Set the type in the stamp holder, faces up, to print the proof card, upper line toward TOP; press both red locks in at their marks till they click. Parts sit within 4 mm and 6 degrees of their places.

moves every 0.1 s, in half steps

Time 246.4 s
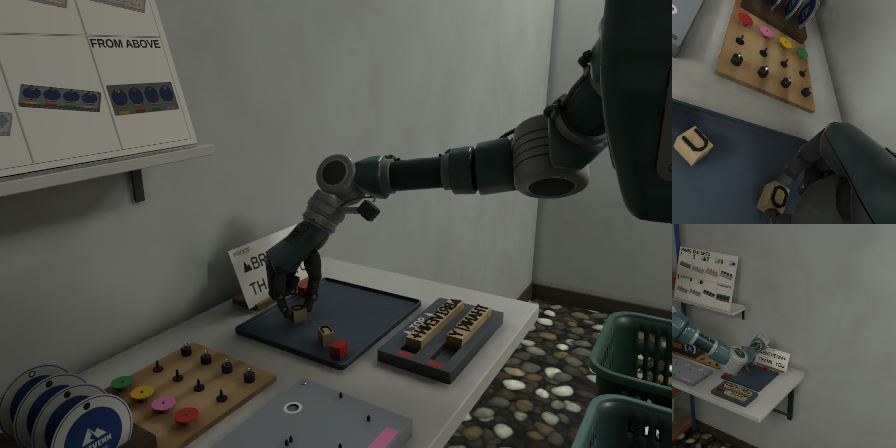C517 R481601452500600500416500446011t515527625i515563626m506543574r490540566l479539560e573539436

R502500498t501510497i502490497m500500497r500500497
Rr500500497l500500497
Rt501511498m500500497r500500497
Rt501510498m500500497r500500497l501501498
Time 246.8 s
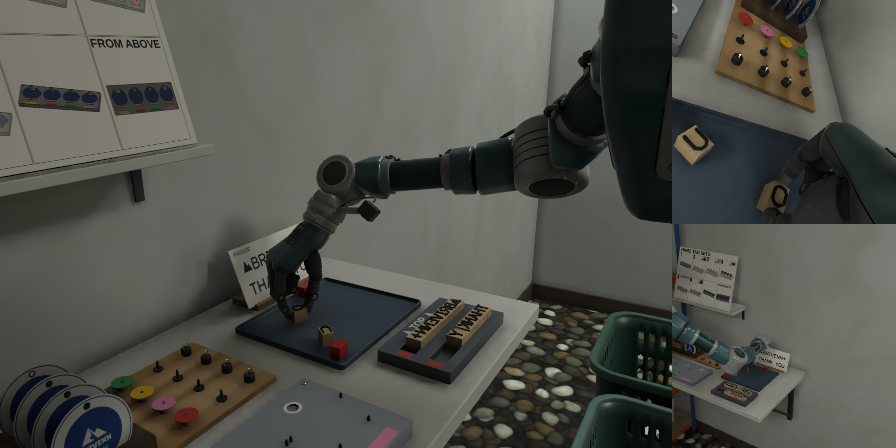C517 R481602452500600500416500446010t515528624i516563625m506544571r490540563l479540557e574539436

Rm500500497r500500497l501501498
hold
Rm500500497r500501497l500500498
R502492498
R502482498m500500497r500501497l500500498
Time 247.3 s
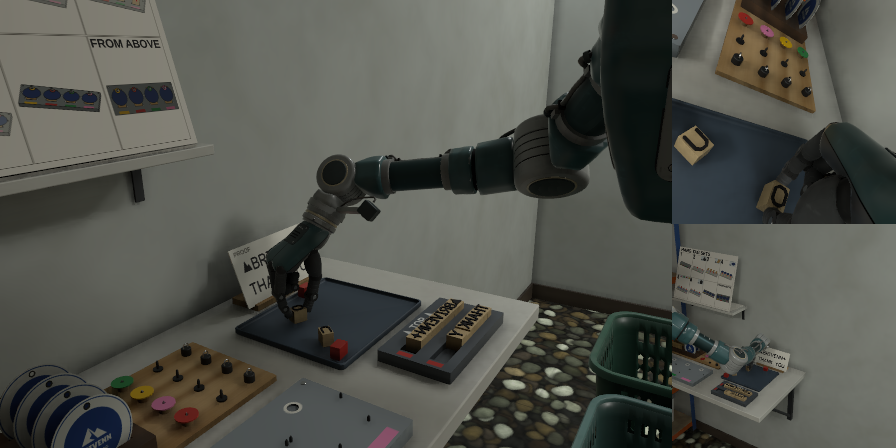C517 R481602452500600500416500446010t515528624i516563625m506544567r490541559l479540554e574539436

R500472498
R500470498m500501497r500501498l500501498
R502472498
R505474495500502498500
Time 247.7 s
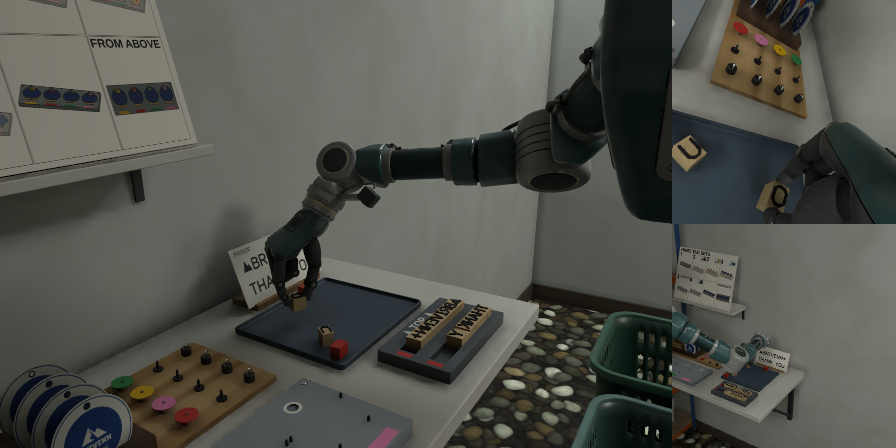C517 R481596452500600500416500446010t515528624i516563625m506545563r490542556l478541551e575537437

R517478491500510498500r499502500
R535486482500522500500
R548494473500530500500
R553498468500532500500
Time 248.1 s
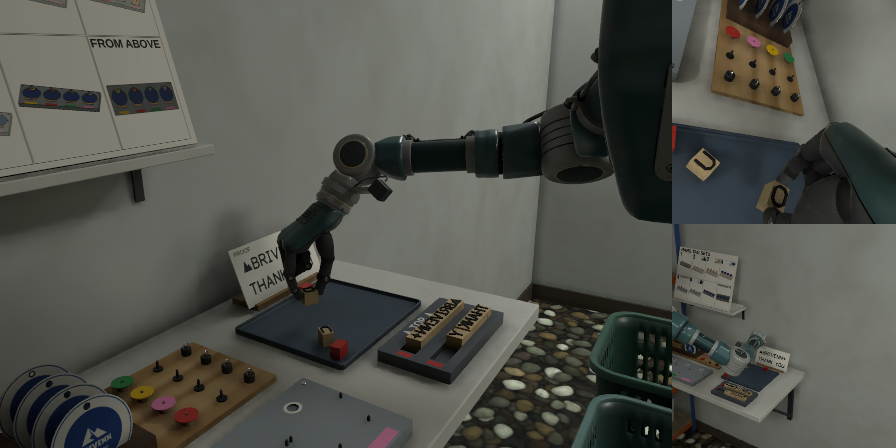C517 R486593450501600500410501456010t515528624i516563625m506545563r490543556l478541551e586534438

R553500466500534500500
R555500466500534500500
R553500468500532500500
R554500470500532500500
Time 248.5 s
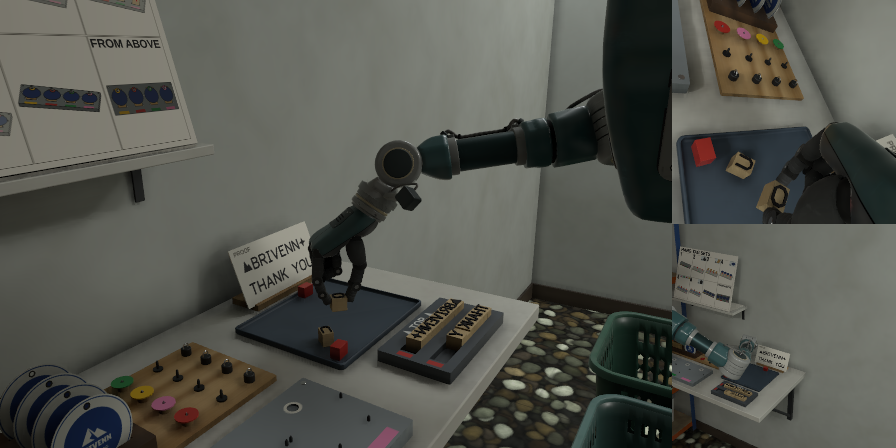C517 R498593444501600500402501480010t515528624i516563625m506545563r489543556l478541551e602528438

R554500470500534500500
R553498468500534500500
R555498466500534500500
R555498468500534498500
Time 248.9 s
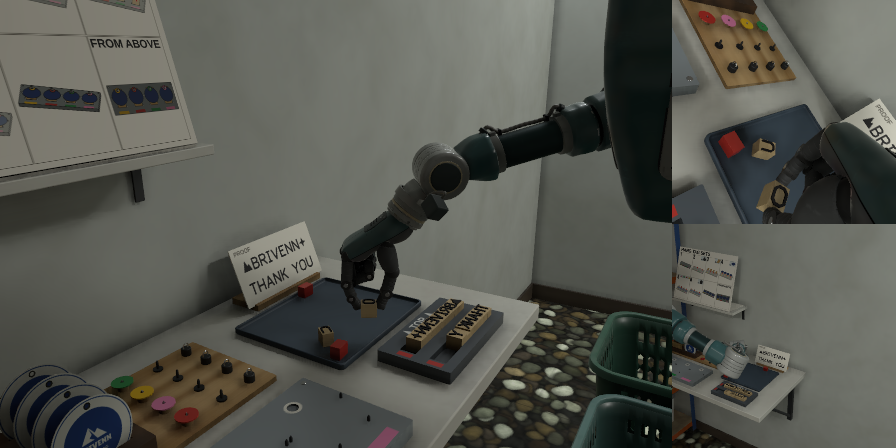C517 R510593438500600501400500505010t515528624i516563625m506545563r489543556l478541551e614519437

R555500468500534498500
R555500468500532500500
R555498466502532500500
R555498468502534498500
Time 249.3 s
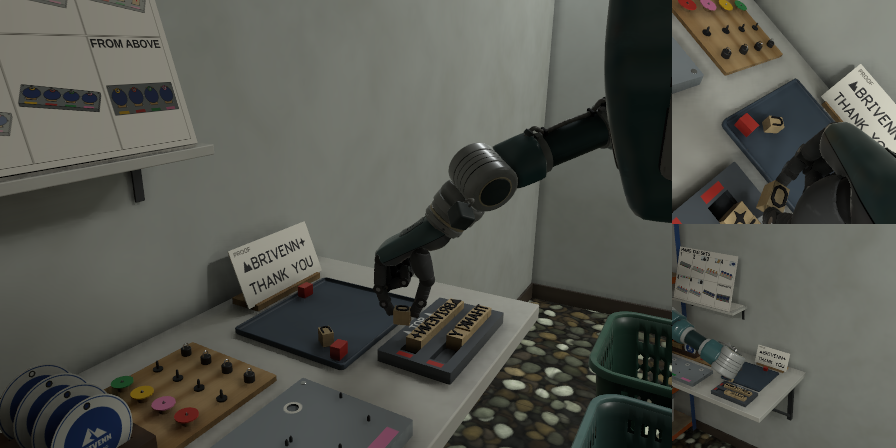C517 R523592430501600501405500532010t515528624i516563625m506545563r489543556l478541551e623514433

R555498468500534498500
R555500468500534500500e553520444
R550504471502530500500e547526441
R538510475502524498500e535526447
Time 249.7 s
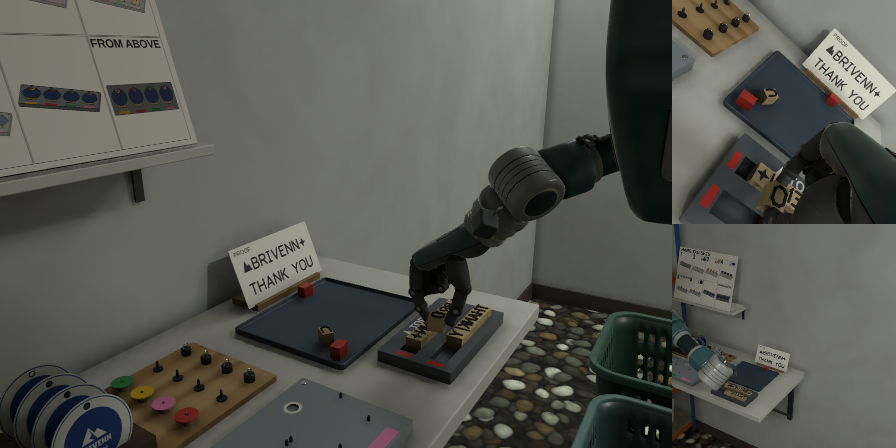C517 R535592424501600501416500554010t515528624i516563625m506545563r489543556l478541551e634519421

R521516482500514498500
R507522491
R500520498
R498510498
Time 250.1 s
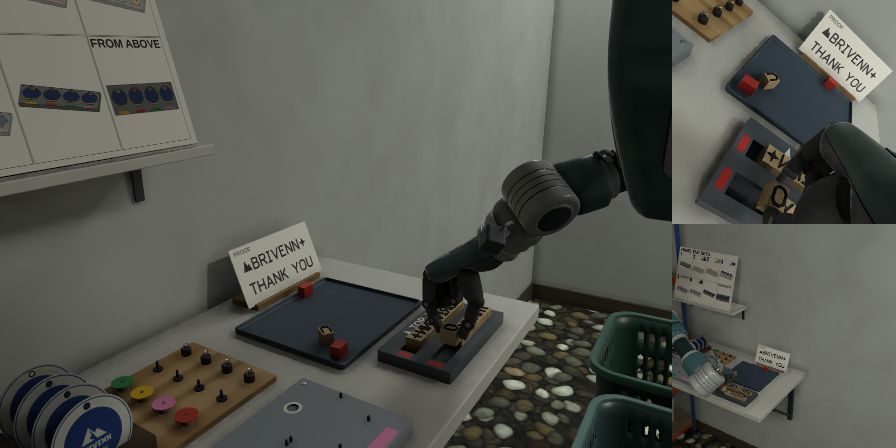C517 R538596422501600500419501559010t515528624i516563625m506545563r489543556l478541551e636523416

hold
hold
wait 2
R498500498
R496500499
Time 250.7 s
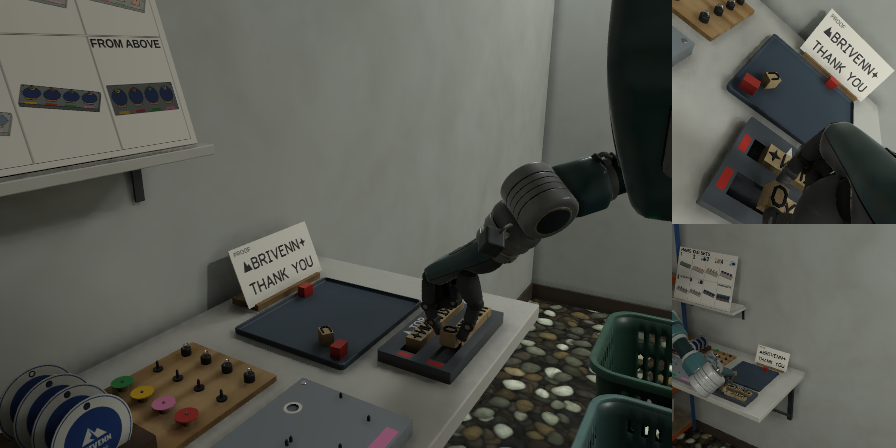C517 R538596422502600500419501559010t515528624i516563625m506545563r489543556l478541551e636523416

Rt502510497
hold
hold
R502506498502500502500
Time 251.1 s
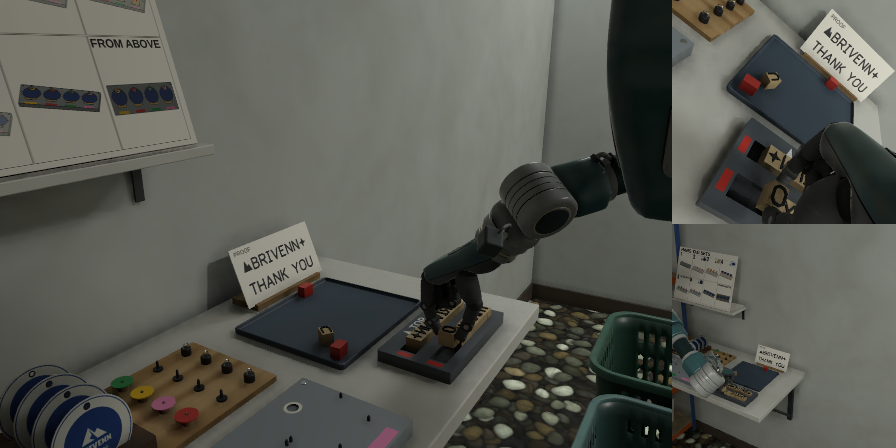C517 R537597422502600500419501559010t516529624i516563625m506545563r489543556l478541551e636524416

R502512500504498501500
R502510498
R500504498
hold
hold
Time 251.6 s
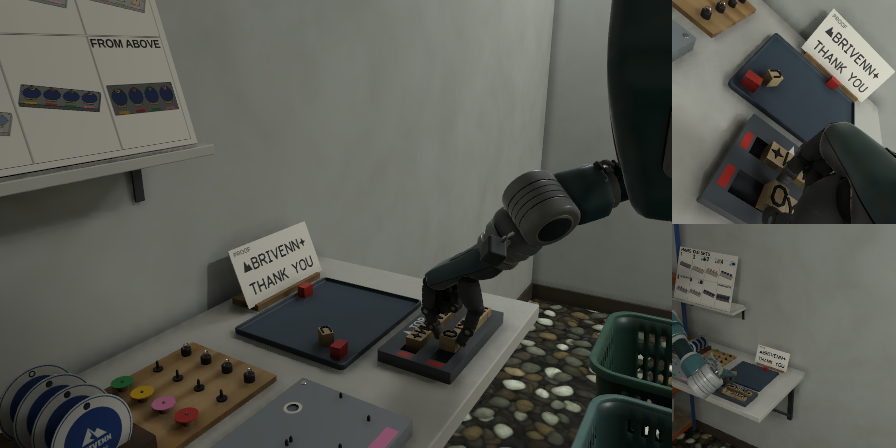C517 R538598422501600502419499558010t516529624i516563625m506545563r489543556l478541551e636525414

hold
R500500500500498500500
R502500500500496502500
R502502500
R500502500
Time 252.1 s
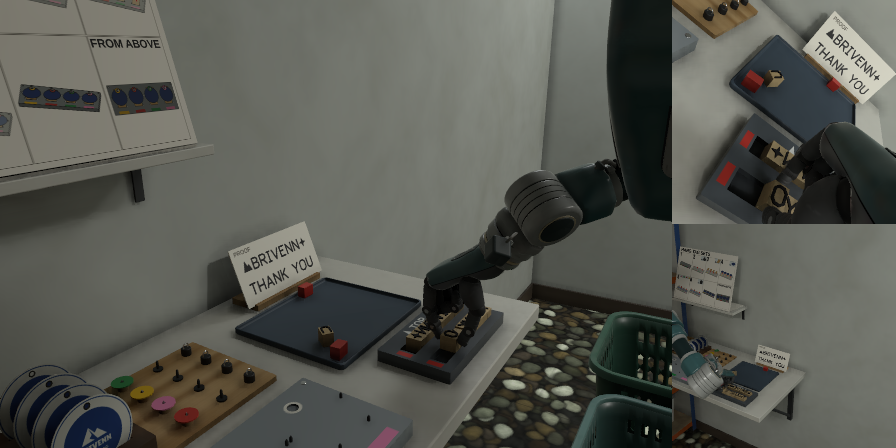C517 R538599422500600502418499557010t516529624i516563625m506545563r489543556l478541551e637524414

R498504500
R498504498
R500504498
hold
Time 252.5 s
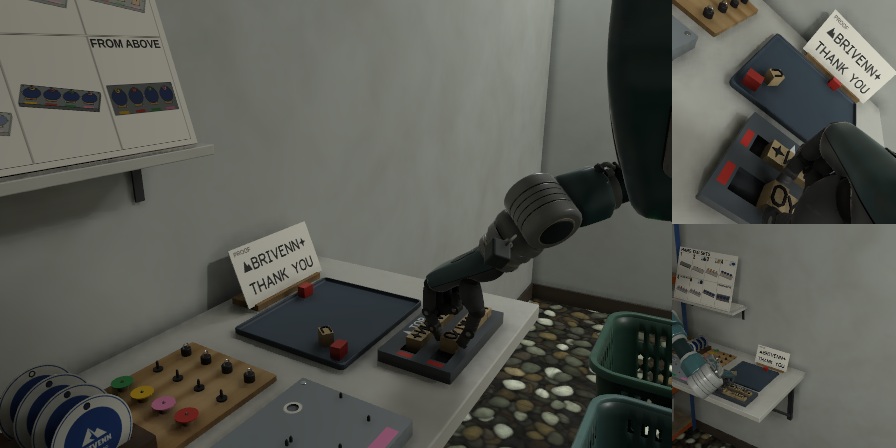C517 R538599423500600502418499557010t516529624i516563625m506545563r489543556l478541551e637524414

R500502500
R500502500
R500502500
R500500500
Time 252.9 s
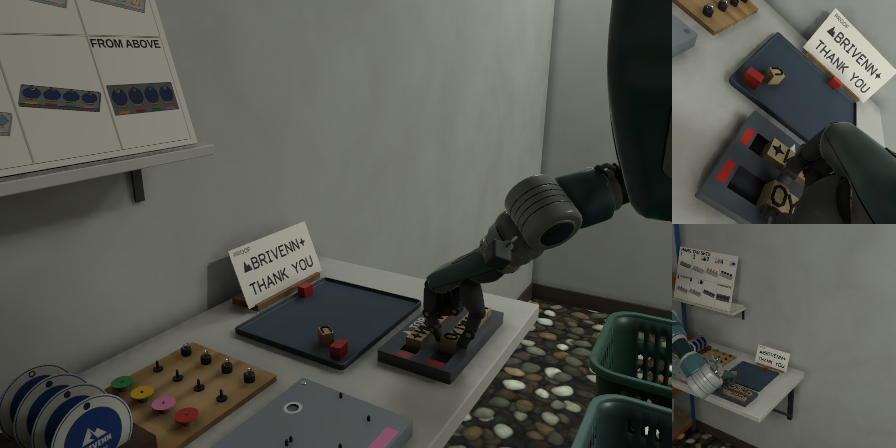C517 R538600423500600502418499557010t516529624i516563625m506545563r489543556l478541551e637524414

R500500500
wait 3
Rt500508498i501493498
Rt500503500i500498500
Rt500499500i500501500
Rt500499500i500501500
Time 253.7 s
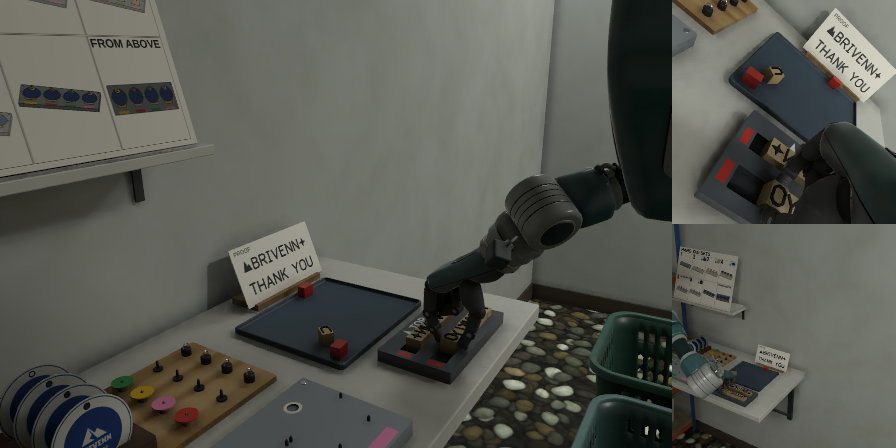C517 R538600423500600502418499557012t516528624i516564626m506545563r489543556l478541551e637524414

Rt500498500i500502500
hold
hold
Ri500502500m500499503r500498502l500499501
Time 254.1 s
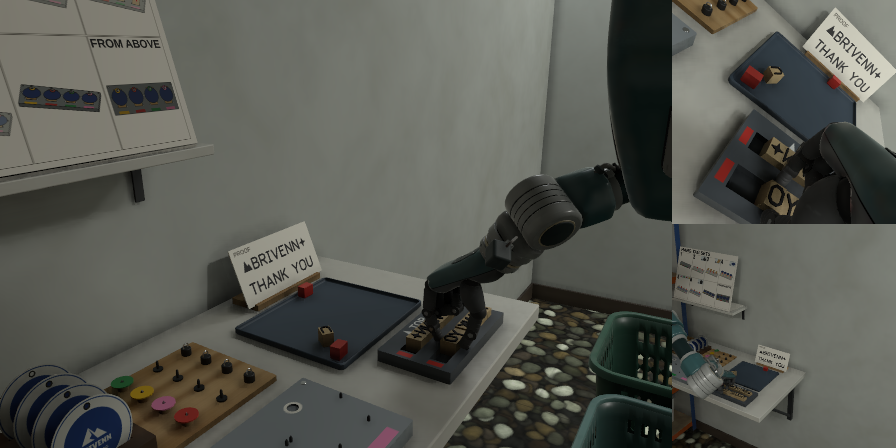C517 R539600423500600502418499557014t516526624i516566626m506545563r489543556l478541551e637524414

Rt499500500m500499506r500499503l500499503
Ri499502500m500500506r500498506l501497504
Rm500500503r500499505l501499505
Rm500500502r500500504
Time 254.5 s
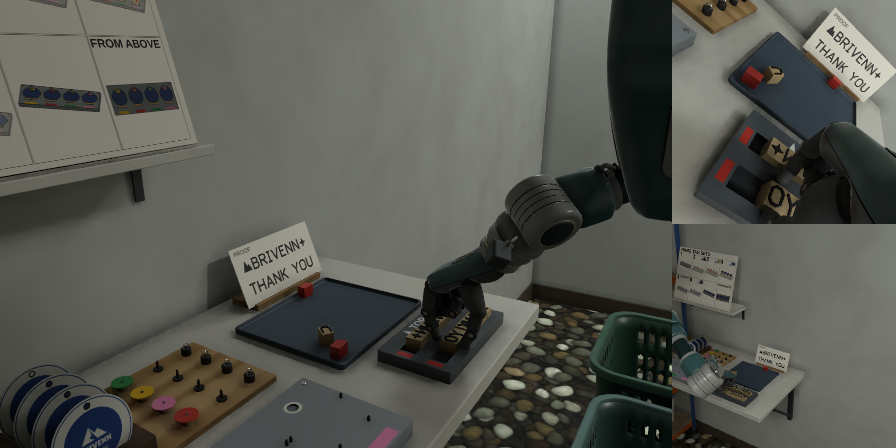C517 R538600423500600502418499557015t515526624i515568626m506544569r490541561l479539555e637524414

Rm500500502r500500502l500500503
R500498498m500500502r500500502
R500490498m500500502l500500502
R499480496m500500502r500500501
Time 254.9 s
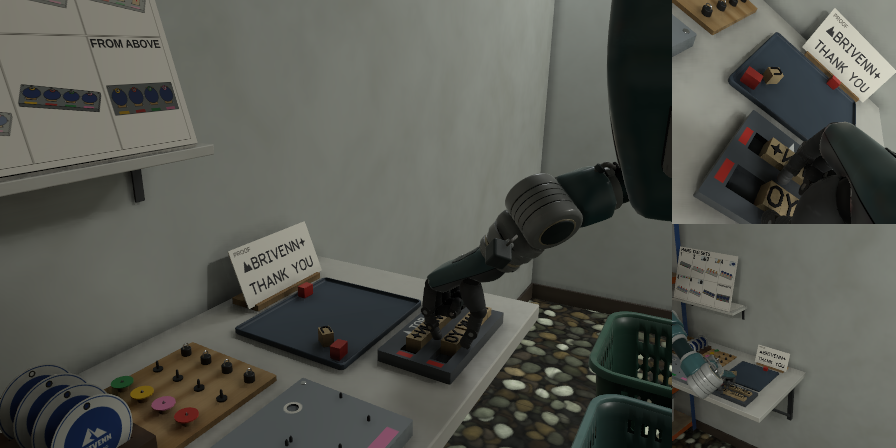C517 R539599423500600502418499557015t515526624i515568626m507544571r490541565l478539559e637523414

R500474498m500500502r500499501
R498474498502498500500m500500502
R490482500500486500500m500500502e490466534
R484490501500476498500e478454550
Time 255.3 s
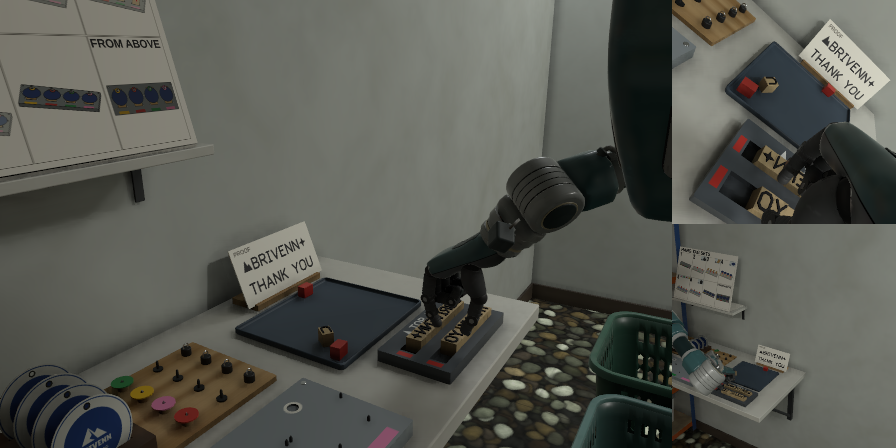C517 R538594423500600503417498555015t515526624i515568626m507543573r490540566l478539559e637519418

R480496503500470498500
R478498504500466500500
R476498504500464500500
R478500504500466500500
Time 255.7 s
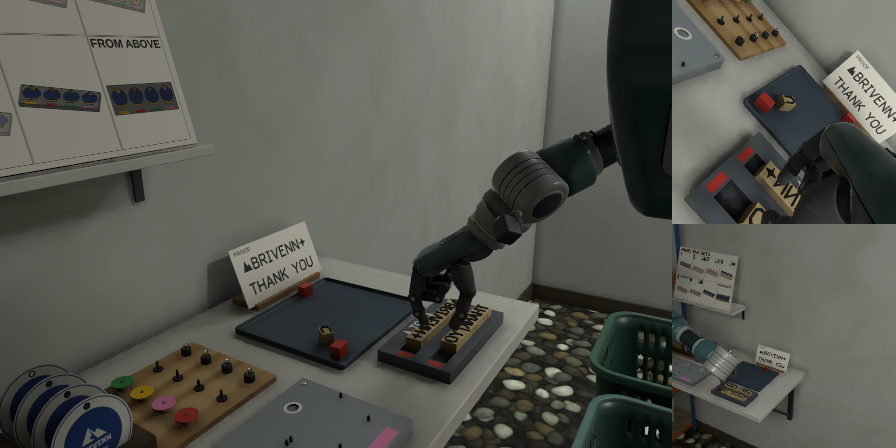C517 R534594424500600503406499534015t515526624i515568626m507543574r490540566l478539560e630508430

R478500502498466500500
R478500500498464500500
R476500500500464500500
R478500502500466500500
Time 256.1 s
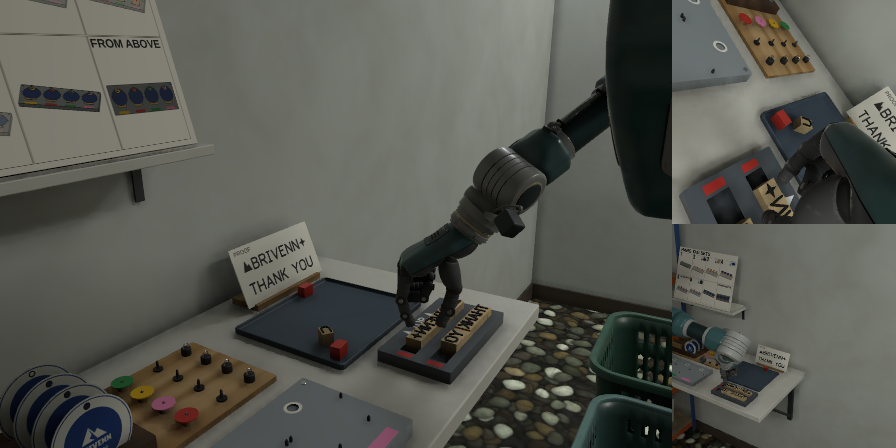C517 R530594425500600502400500508015t515526624i515568626m507543574r490540566l478539560e619499439

R478500504500468500500
R478500504500468500500t500499500
R478498502500466500500
R478498502500464500500
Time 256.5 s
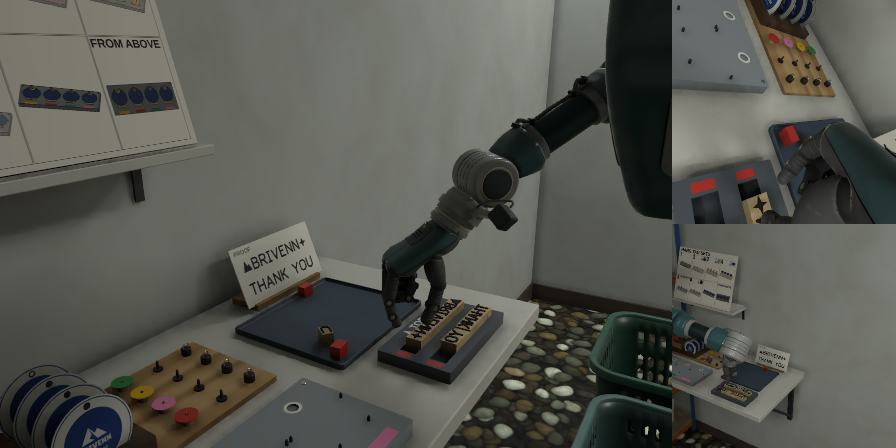C517 R524594426500600502402500481016t515525624i515568626m507543574r490540566l478539560e616502440

R478498502500464500500
R480498501500464500500
R480498499500464500500
R478498500498464500500
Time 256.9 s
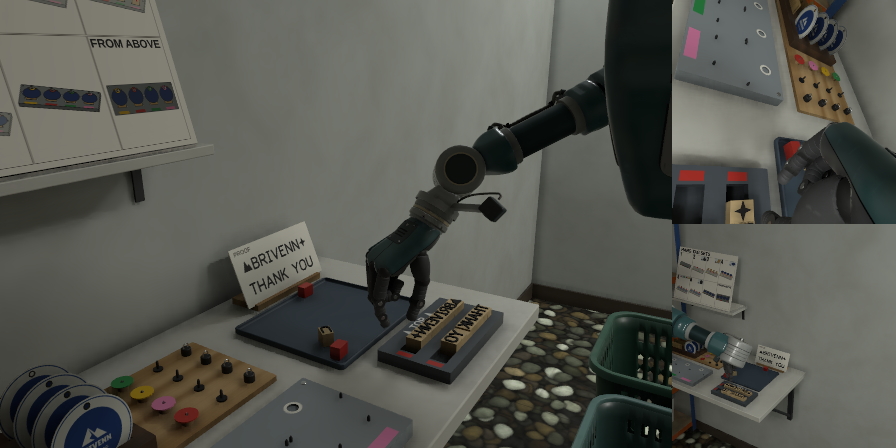C517 R520594427499600502411500455016t515525624i515568626m507543574r490540566l478539560e613509440

R478498502500466500500
R478500502500466500500
R478500502500466500500
R476500502500466500500
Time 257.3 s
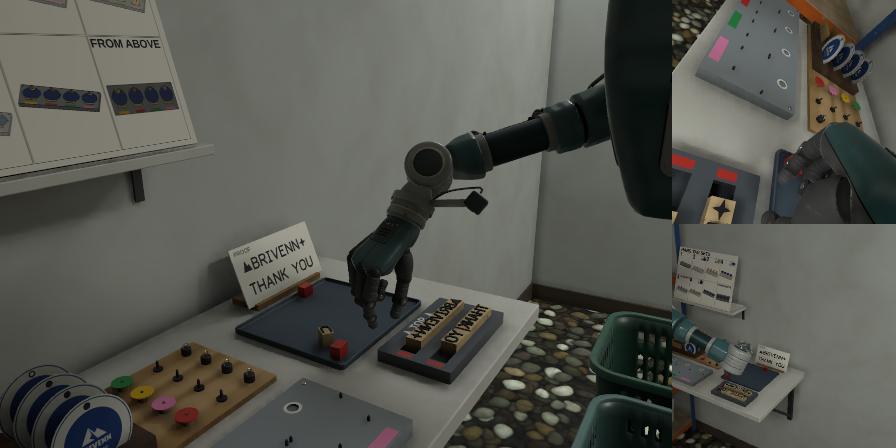C517 R515594428499600500423500436016t515525624i515568626m507543574r490540566l478539560e608520439

R478500502500464498500
R480498501500464498500i500501500
R480496501502466500500
R478498502502466500500
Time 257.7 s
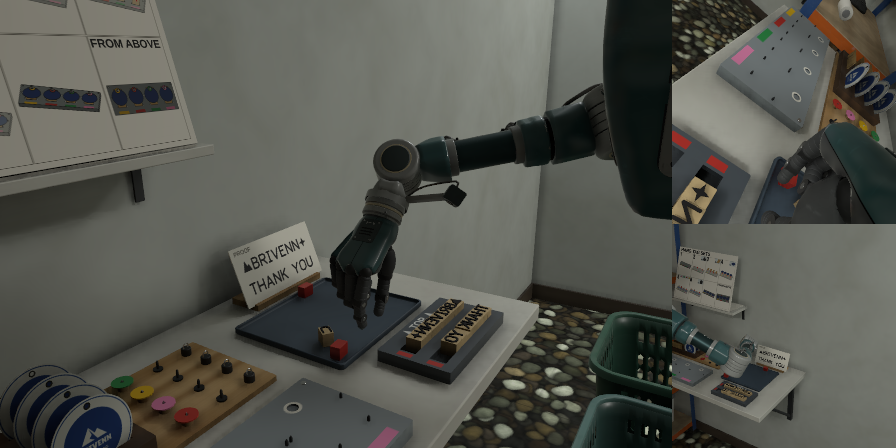C517 R510594429499600500445500417016t515525624i515569626m507543574r490540566l478539560e598527439

R478500502500466500500
R478500502500466500500
R480500501500466498500
R478498504500466498500
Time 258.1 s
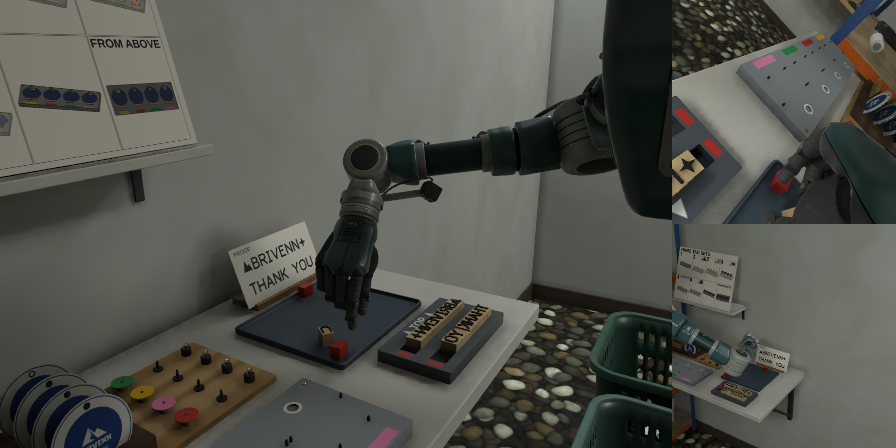C517 R506594430499600500465500406016t515525624i515569626m507543574r490540566l478539560e587532439

R478498504502466500500
R480498501502466500500
R480496499500466500500
R478496502500466500500
